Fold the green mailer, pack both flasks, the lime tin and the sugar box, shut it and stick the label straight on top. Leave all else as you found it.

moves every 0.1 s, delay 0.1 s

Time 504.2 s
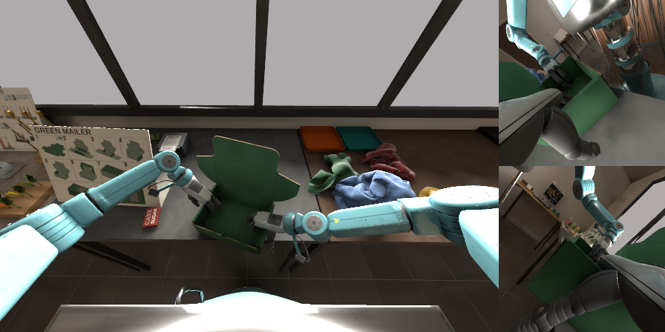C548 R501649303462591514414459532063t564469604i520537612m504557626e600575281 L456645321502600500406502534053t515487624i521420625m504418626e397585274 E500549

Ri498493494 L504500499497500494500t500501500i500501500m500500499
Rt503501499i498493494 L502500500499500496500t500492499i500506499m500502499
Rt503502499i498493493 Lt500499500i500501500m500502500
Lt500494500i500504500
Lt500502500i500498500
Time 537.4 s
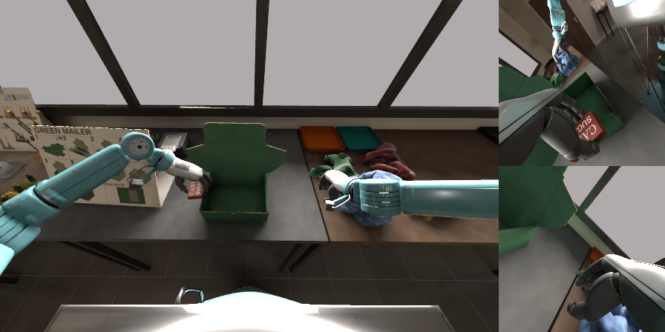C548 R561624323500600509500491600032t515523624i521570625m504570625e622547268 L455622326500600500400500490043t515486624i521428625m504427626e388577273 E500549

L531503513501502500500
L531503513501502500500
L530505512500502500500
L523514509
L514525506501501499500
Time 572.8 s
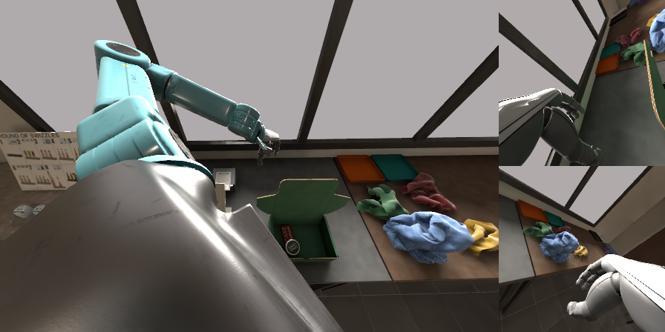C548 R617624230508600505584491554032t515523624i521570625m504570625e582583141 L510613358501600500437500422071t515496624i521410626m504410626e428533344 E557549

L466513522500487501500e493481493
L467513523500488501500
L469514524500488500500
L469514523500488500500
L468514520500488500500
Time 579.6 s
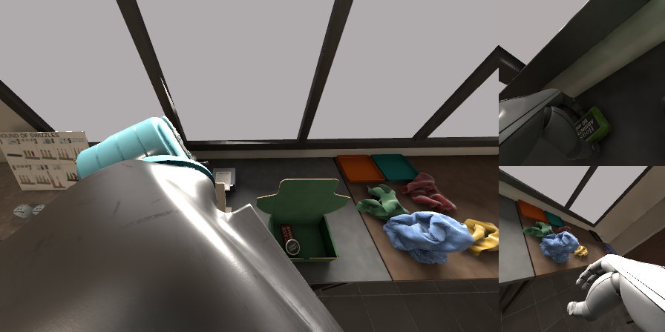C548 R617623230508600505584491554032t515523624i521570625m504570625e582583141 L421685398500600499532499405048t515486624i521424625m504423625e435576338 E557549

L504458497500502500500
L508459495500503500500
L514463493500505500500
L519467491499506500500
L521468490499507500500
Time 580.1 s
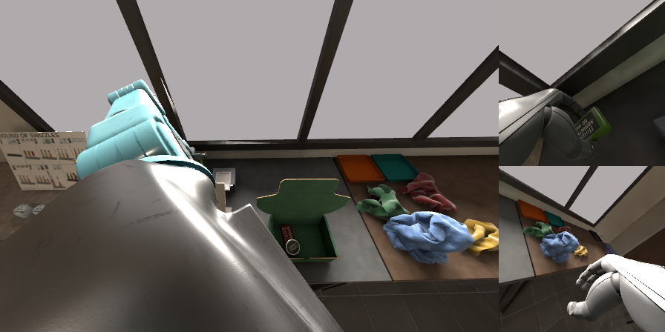C548 R617623230508600505584491554032t515523624i521570625m504570625e583583141 L424666396500600501528501404047t515486624i522424625m504424625e428553343 E557549

L521469490500508500500
L522468490500508499500
L524468490499508499500
L527472489499508500500
L530477487499509500500
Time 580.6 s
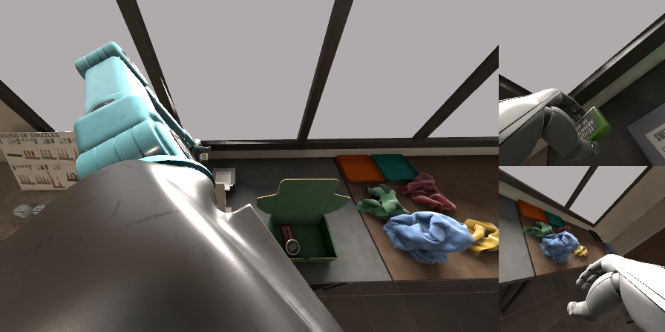C548 R617623230508600505584491554032t515523624i521570625m504570625e583583141 L437647391500600500513500401047t515486624i522424625m504424625e424533342 E557549

L532481487500510500500e503483499
L534484487500510499500
L535485487500510500500
L536483487500510500500
L536483486499511500500
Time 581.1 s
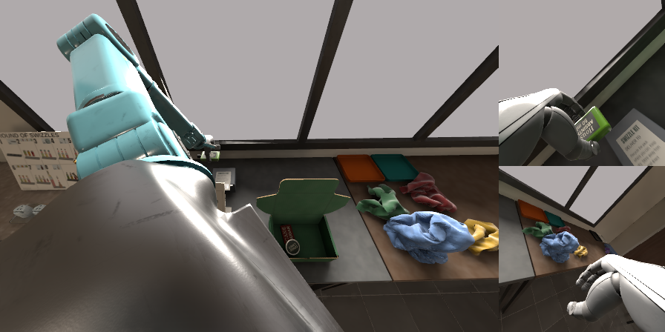C548 R617623230508600505584491554032t515523624i521570625m504570625e583583141 L455638384499600501495501400047t515486624i522424625m504424625e425525341 E557549

L536483486499511499500
L536483486500510499500
L535483486500510500500
L535483486500510500500
L535483488500510500500
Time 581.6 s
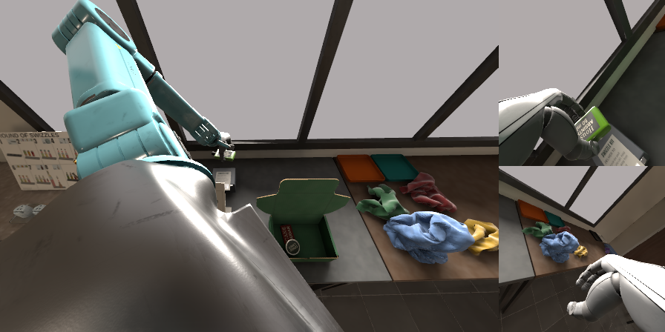C548 R617623230508600505584491554032t515523624i521570625m504570625e583583141 L474629376499600500476500403047t515486624i522425625m504424625e427522341 E557549

L535483488500511500500
L535484487499511499500
L534485485499511499500
L533485483500511500500
L533485481500512500500
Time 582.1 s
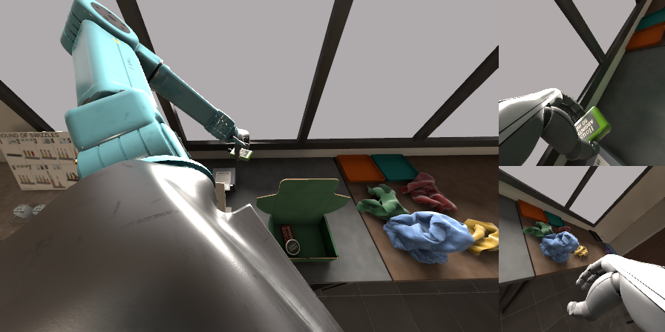C548 R617623230508600505584491554032t515523624i521570625m504570625e583583141 L490621370500600500459500409047t515486624i522425625m504424625e428522342 E557549

L533485480500512500500
L532485479500512500500e505509506
L532486479500512499500
L534487480500512499500
L533488482499511500500
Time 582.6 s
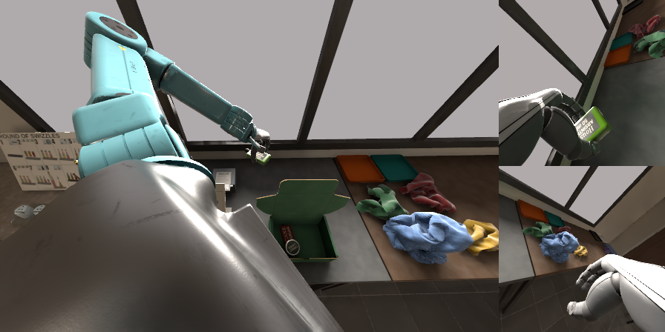C548 R617624230508600505584491554032t515523624i521570625m504570625e582583141 L508614360500600500440500420047t515486624i522425625m504424625e430528345 E557549

L520491490499507500500
L507497497
hold
hold
L514494493501505500500
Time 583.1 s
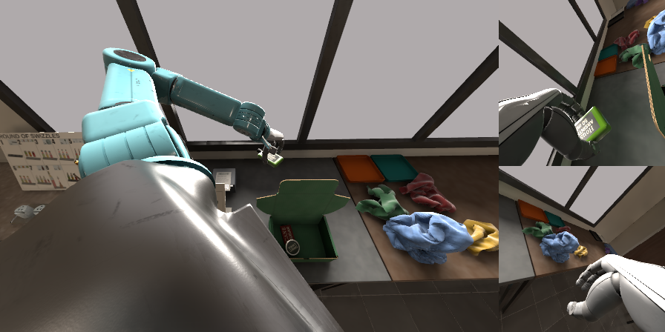C548 R617624230508600505584491554032t515523624i521570625m504570625e582583141 L517611355500600499432499426047t515486624i522425625m504424625e431539346 E557549

L527488486501509500500
L533486481500511500500
L534487480500512500500
L534487480500513500500
L533488480500512500500
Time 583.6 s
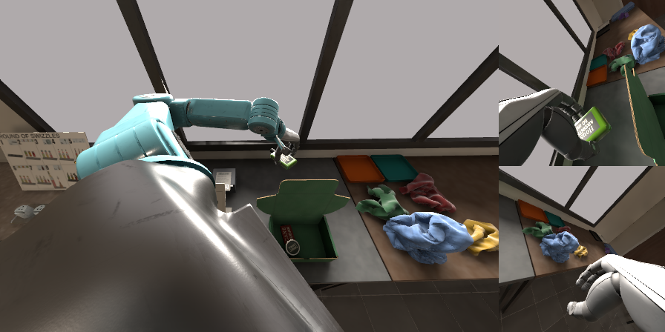C548 R617624230508600505584491554032t515523624i521570625m504570625e582583141 L529606348500600500422500437047t515486624i522425625m504424625e438564345 E557549

L528492475500510500500
L523496470500509499500
L520498466500509499500
L518499465500508500500
L518499464500508500500
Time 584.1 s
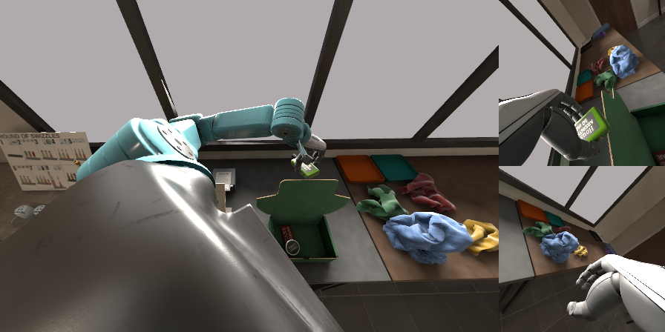C548 R617624230508600505584491554032t515523624i521570625m504570625e582583141 L543602334500600500412500453047t515486624i522425625m504424625e455577345 E557549

L519499463499508500500
L520499463499508500500
L521499463500508500500
L520501465500508500500
L517506469500508500500
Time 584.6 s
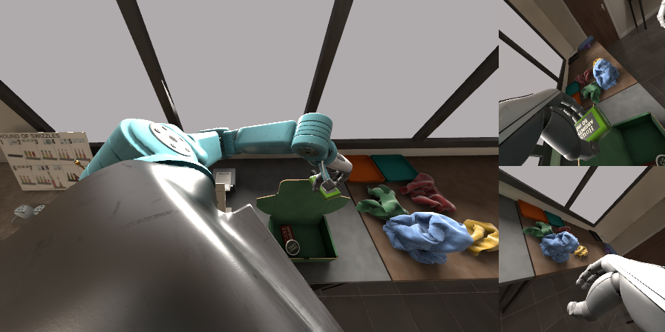C548 R617624230508600505584491554032t515523624i521570625m504570625e582583141 L554602315500600500406500467047t515486624i522425625m504424625e474585340 E557549

L509521477500508499500
L502534484499508499500i499509499m501505499
L498540488499508500500
L499539489500508500500
L501539491500506500500
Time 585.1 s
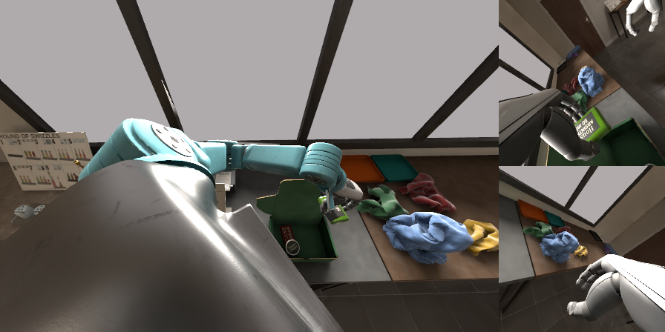C548 R617624230508600505584491554032t515523624i521570625m504570625e582583141 L558617303500600500402500482047t515486624i521425625m504424625e474592334 E557549

L502539494500504500500
L501539498e490509495
L500539501500501499500
L500540502
L500540501
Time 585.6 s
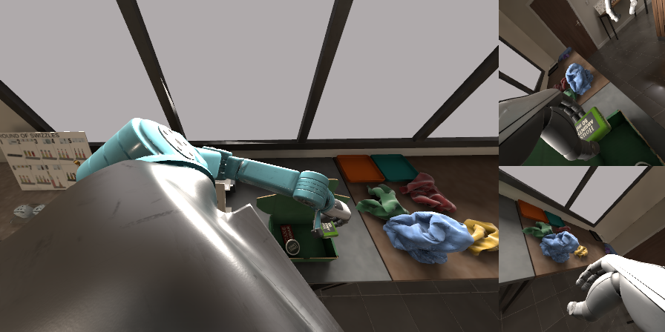C548 R617624230508600505584491554032t515523624i521570625m504570625e582583141 L559635301500600500401500488047t515486624i521425626m504424625e470596331 E557549

L500540500
L500540500
L499540499
L499537498
L499523499
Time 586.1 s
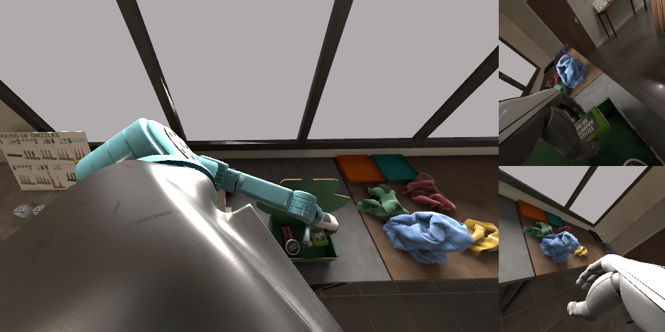C548 R617624230508600505584491554032t515523624i521570625m504570625e582583141 L559658301500600500401500488047t515486624i521425626m505424625e467602324 E557549

hold
L500500500
hold
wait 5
L500511500
L500521501
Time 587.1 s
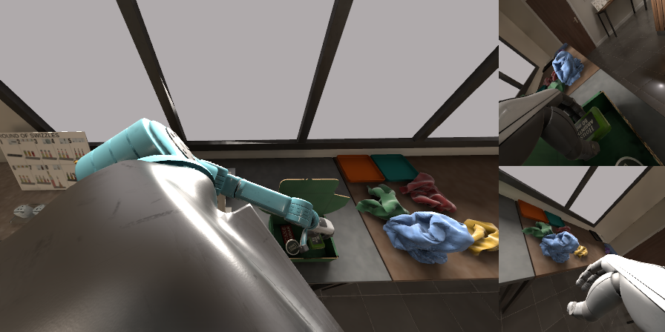C548 R617624230508600505584491554032t515523624i521570625m504570625e582583141 L559662301500600500401500488047t515486624i521425626m505424625e467602323 E557549

L500526501
L500526501
L500526502
L500525502
L500525503e507503495
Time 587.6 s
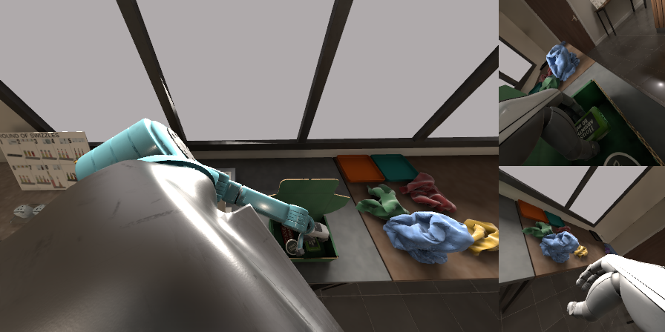C548 R617624230508600505584491554032t515523624i521570625m504570625e582583141 L559675301500600500401500488047t515486624i521425625m505424625e468605319 E557549

L501523503
L501513503
L500504501
hold
hold
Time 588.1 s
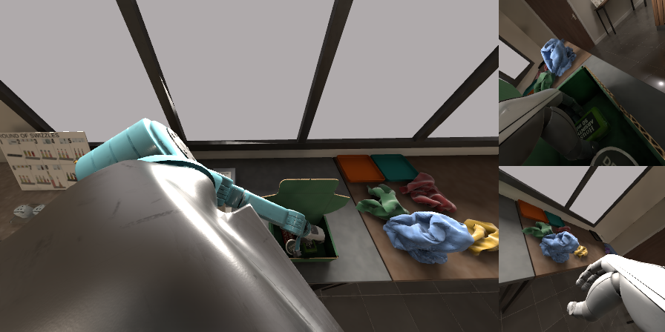C548 R617624230508600505584491554032t515523624i521570625m504570625e582583141 L559684302500600500401500488047t515486624i521425626m505424625e470606317 E557549

L500500500t500490499i500507499m500504498
Lt500496500i500502500m500501500
Lt500501500i500499500m500499500
Lt500501500i500499500m500498500
Lt500502500i500498500m500498500
Lt500502500i500498500m500497500
Lt500505500i500493500m500494500
Lt500506500i500492500m500493500
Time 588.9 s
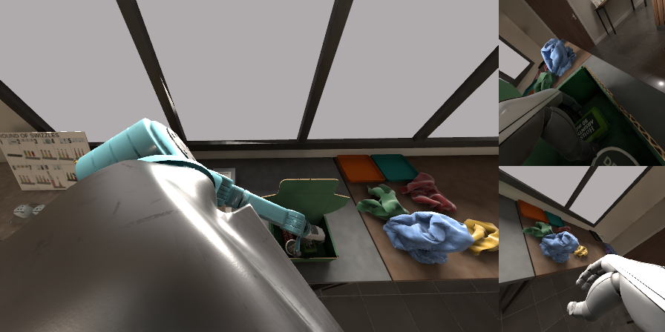C548 R617624230508600505584491554032t515523624i521570625m504570625e582583141 L559684302500600500401500488053t515489624i521422626m504421625e470606317 E557549

Lt500504500
Lt500501500
Lt500499500
hold
Lt500499500
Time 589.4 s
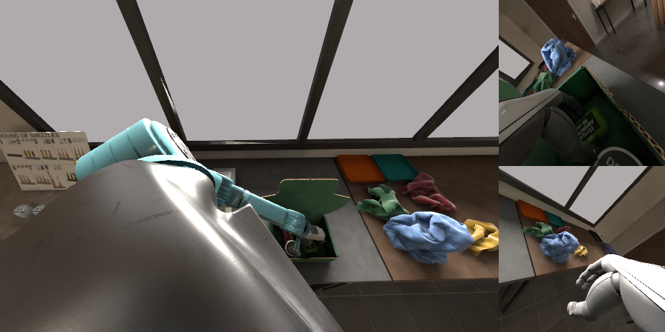C548 R617624230508600505584491554032t515523624i521570625m504570625e582583141 L559684302500600500401500488063t515493624i521414626m504415625e470606317 E557549

hold
hold
hold
hold
hold
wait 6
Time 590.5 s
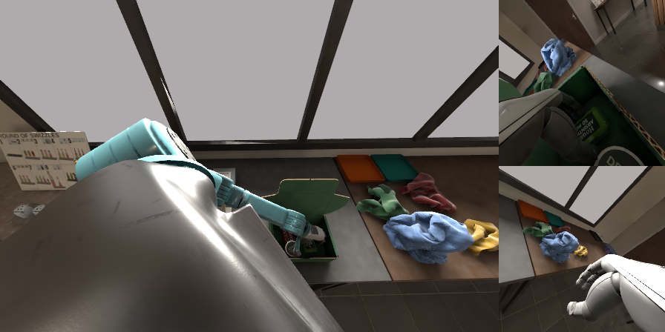C548 R617624230508600505584491554032t515523624i521570625m504570625e582583141 L559684302500600500401500488063t515492624i521414626m504415625e470606317 E557549

hold
L500484500t500501500i500499500m500499500
L501467500
L501459500
L501460497
L500460497
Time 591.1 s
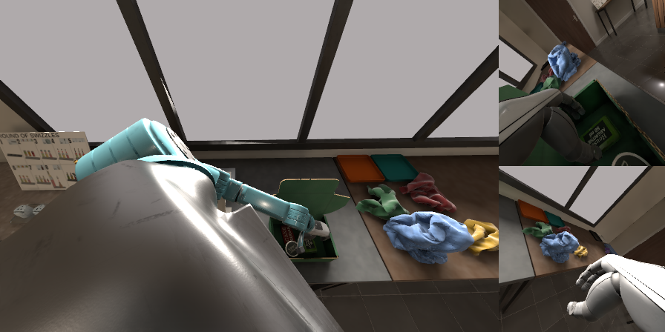C548 R617624230508600505584491554032t515523624i521570625m504570625e583583141 L559671302501600500401501488064t515493624i521414626m504414625e468604321 E557549

L499459498
L499460499
L499461500
L499461500e504489514
L500461499
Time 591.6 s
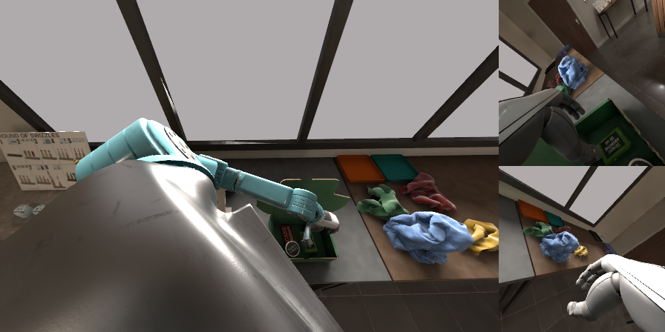C548 R617624230508600505584491554032t515523624i521570625m504570625e583583141 L559647301501600500401501488064t515493624i521413626m504414625e467598328 E557549

L500462499
L501461499
L501460499
L500461501500501501500
L499463507500502501500
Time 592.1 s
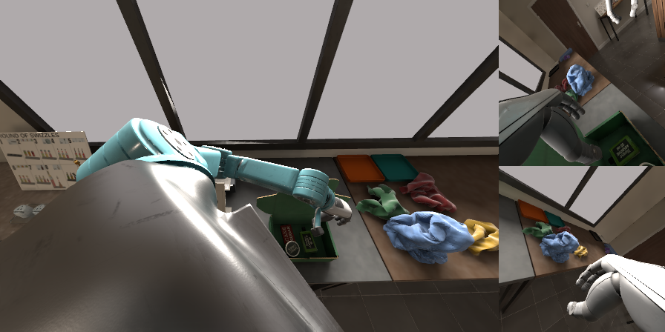C548 R617623230508600505584491554032t515523624i521570625m504570625e583583141 L559629301500600500401500488064t515493624i521413626m504414625e470595332 E557549

L498465513500503500500
L497464516500504500500
L496463517500504500500
L496463518500504500500
L494467520500505501500
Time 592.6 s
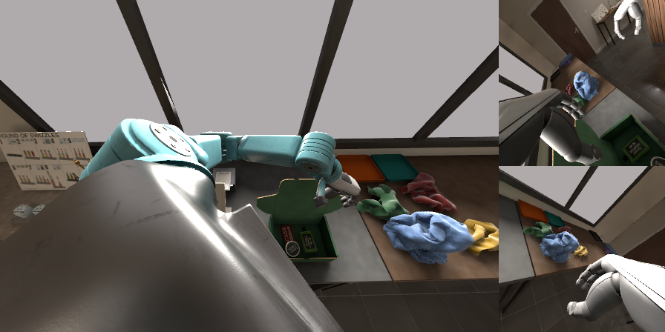C548 R617623230508600505584491554032t515523624i521570625m504570625e582583141 L557607309500600500400501495064t515493624i521413626m504414625e472584341 E557549

L487480525500509501500
L479493529500513500500
L474500530499515500500
L473501530499515500500
L475501531500514500500
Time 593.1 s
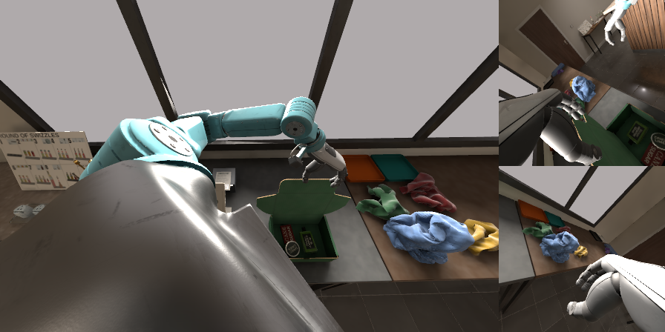C548 R617623230508600505584491554032t515523624i521570625m504570625e583583141 L546602324500600500402500517064t515493624i521413626m504414625e455572347 E557549

L476501532500514500500
L476501533500515501500
L476500530500514501500
L485499519500509500500
hold
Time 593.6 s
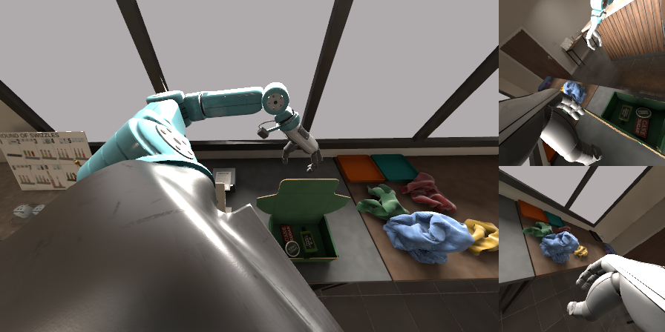C548 R617623230508600505584491554032t515523624i521570625m504570625e583583141 L535602338500600500408500540064t515493624i521413626m504414625e443561348 E557549

hold
hold
hold
hold
L486503507500507500500
L472506514500513500500
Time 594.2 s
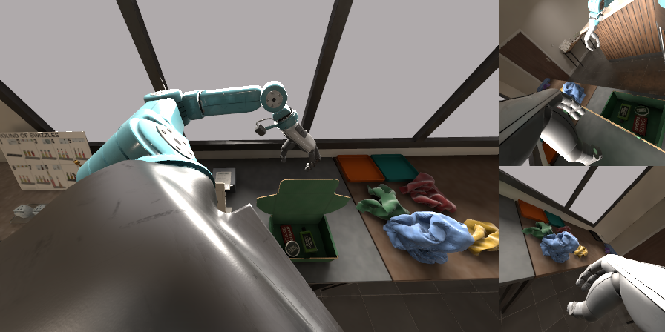C548 R617623230508600505584491554032t515523624i521570625m504570625e582583141 L534602339500600500409500541064t515493624i521413626m504414625e441559348 E557549

L465505519500515500500
L465502519500515500500
L466502520500516500500
L466503520500516500500
L465503520500516501500
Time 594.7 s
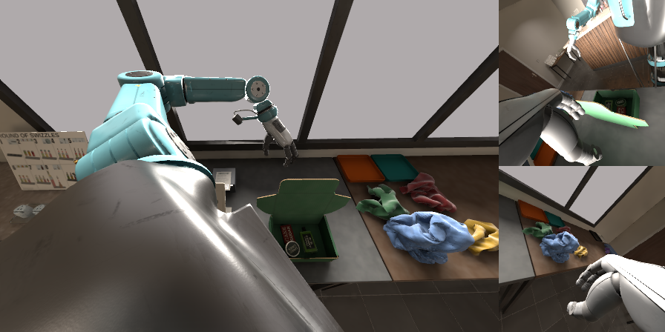C548 R617623230508600505584491554032t515523624i521570625m504570625e583583141 L518604347500600500422500562064t515493624i521413626m504414625e433548347 E557549

L464502519500516501500
L464502519500516500500
L464503520500516500500
L464503519501516501500
L463503518501516501500
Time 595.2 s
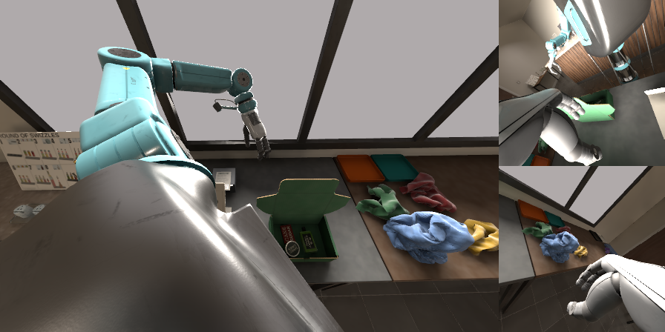C548 R617623230508600505584491554032t515523624i521570625m504570625e582583141 L497606359501600500445501584064t515493624i521413626m504414625e430537345 E557549

L464503518500515501500
L464503517500515501500
L463505512500515500500
L461505507500514500500
L460504504501513501500
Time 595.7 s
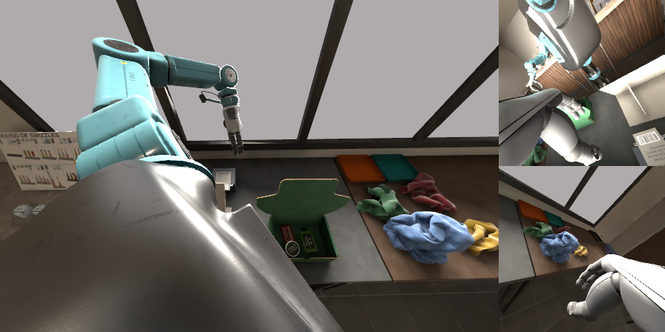C548 R617623230508600505584491554032t515523624i521570625m504570625e582583141 L478607367501600500470501595064t515493624i521413626m504414625e429532344 E557549

L461503504501513501500
L461502505500513501500
L460503506500514501500
L460504505500514500500
L461505504500513500500
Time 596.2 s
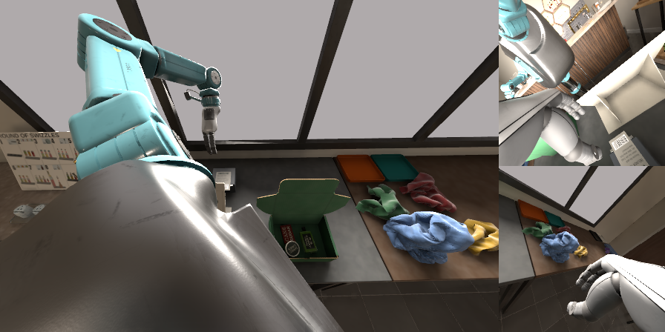C548 R617623230508600505584491554032t515523624i521570625m504570625e582583141 L459609369500600500492500600064t515493624i521413626m504414625e428527343 E557549

L461505504500513501500
L460504505500513501500
L461504505500514501500
L464503505500513500500e494499496
L477501503501508500500
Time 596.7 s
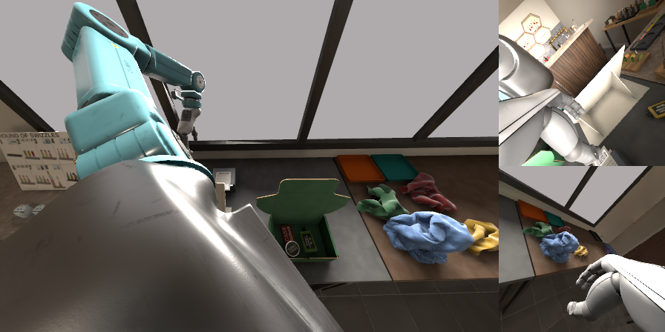C548 R617623230508600505584491554032t515523624i521570625m504570625e582583141 L438611371500600500516500599064t515493624i521413626m504414625e426524341 E557549

hold
L500501500500500501500
L501500500
hold
R500500500
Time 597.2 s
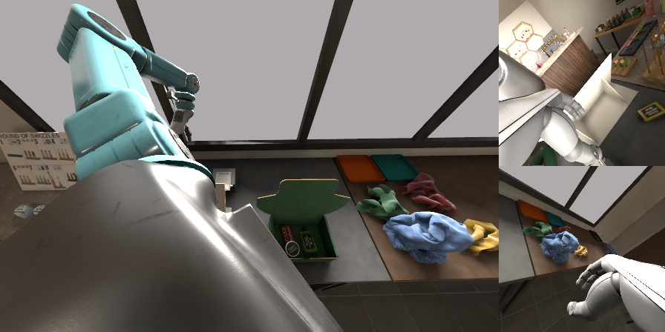C548 R617624230508600505584491554032t515523624i521570625m504570625e582583141 L432612372500600500523500597064t515493624i521413626m504414625e425524341 E557549

R500504500e498509501 L500502499e496506498
R500511500e495520502 L500509499e494515497
R499519500e494528502 L500518499e496522498
R500524500e493531502 L500524500e498526500
R500527500e493532502 L500527500e499528501
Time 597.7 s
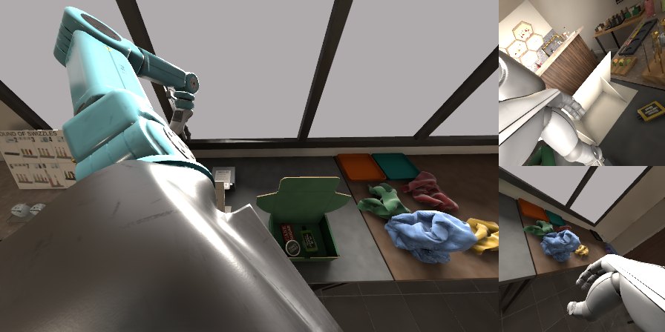C548 R617624229508600505584491554032t515523624i521570625m504570625e579588142 L431612371500600500523500597064t515493624i521413626m504414625e423527340 E557549

R500526500e494531502 L500525501e500526501
R500524500e495529502 L500524500e500524500
R501521500e496527502 L500521500e500522500
R500520500e497526502 L500520500e500520500
R500521500e497526502 L500520500e500520500
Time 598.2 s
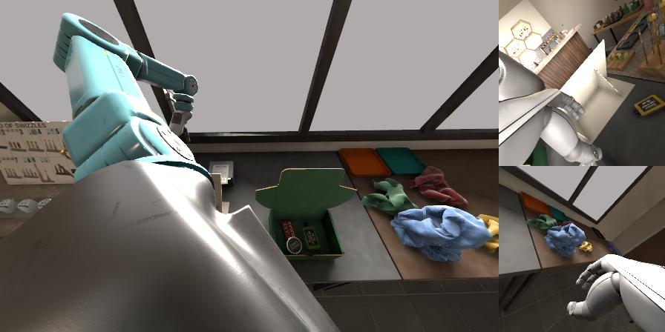C548 R616626228508600505584491554032t515523624i521570625m504570625e576592142 L430613370500600500523500597064t515493624i521413626m504414625e422528339 E557549

R500521500e497527502 L500521500e500521500
R500520500e496528503 L500520500e500521500
R499516500e497527503 L500516500e500518499
R500509500e497521504 L500509500e499512498
hold
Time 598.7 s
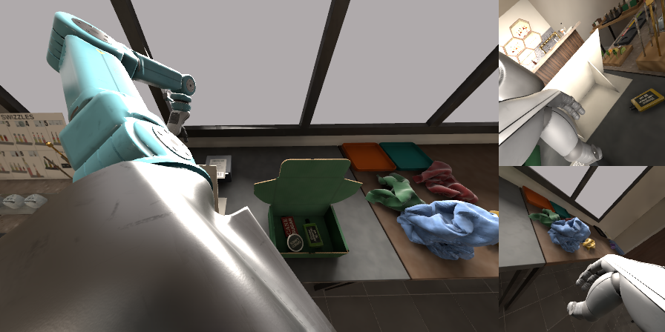C548 R614624227508600505584491554032t515523624i521570625m504570625e572594142 L428612369500600500523500597064t515493624i521413626m504414625e420526337 E557549

R500500500
hold
hold
L500501500
L502501500503502501500t500505500i500495500m500494500
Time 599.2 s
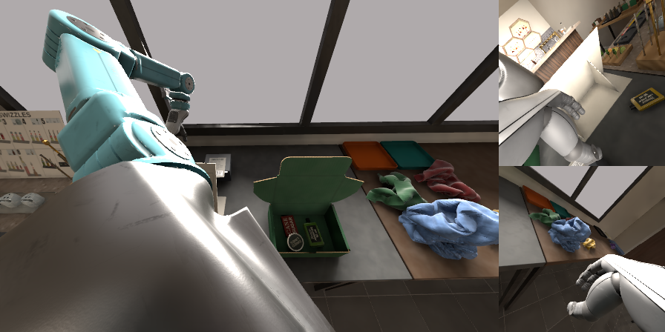C548 R614623227508600505584491554032t515523624i521570625m504570625e572594142 L428611369500600500523500597064t515493624i521413626m504414625e420526337 E557549

L507501501509504501500
L510501502513506502500
L511502502514507502500
L511502503514506502500
L511502504515505501500
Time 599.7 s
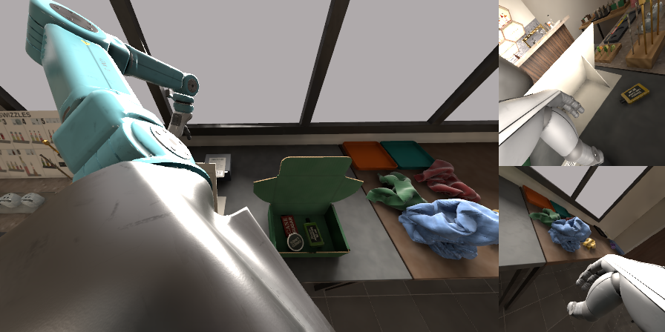C548 R614624227508600505584491554032t515523624i521570625m504570625e572594142 L432612371498598519532483593074t515498624i521409626m504408625e418520334 E557549

L510501504515505500500
L511501503515505500500
L511502503515505499500
L511503504515505498500
L511503504515504498500
